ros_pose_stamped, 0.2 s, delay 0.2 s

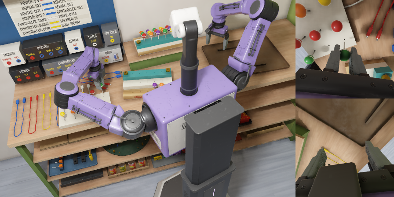R 441 -439 171, 0 0 -100, -90 -44 0, 94. L 556 242 112, 0 0 -100, 68 -73 0, 24. Base. Camera -591 426 1159, 64 -25 -73, -46 -89 -9
right_pose: {position: {x: 0.4408, y: -0.4394, z: 0.1708}, orientation: {x: -0.847, y: 0.531, z: 0.001, w: 0.002}}
right_gripper: {position: 0.0938}
left_pose: {position: {x: 0.5556, y: 0.2417, z: 0.1124}, orientation: {x: 0.931, y: 0.365, z: -0.002, w: 0.001}}
left_gripper: {position: 0.0243}
base: {forward: 0.0000, left: 0.0000, turn_left: 0.000}

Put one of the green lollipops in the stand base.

right_pose: {position: {x: 0.4408, y: -0.4395, z: 0.1708}, orientation: {x: -0.847, y: 0.532, z: 0.001, w: 0.002}}
right_gripper: {position: 0.0940}
left_pose: {position: {x: 0.5297, y: 0.1840, z: 0.1461}, orientation: {x: 0.931, y: 0.365, z: -0.001, w: 0.001}}
left_gripper: {position: 0.0185}
